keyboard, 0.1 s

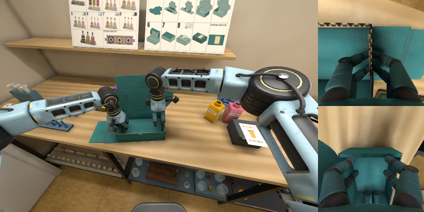R -2 407 352, 3 100 0, 6 0 -100, 61, tips 19 -39 131, 19 38 131, -19 38 131, -19 -38 131. L -204 483 339, 0 100 1, -100 0 -6, 0, tips 19 5 129, 19 -7 129, -19 -3 130, -19 8 130. Base. Head 0 43. Camera 499, 0 68 73, 100 0 0

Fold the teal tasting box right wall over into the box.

R> a5 r8 z4 L> w1
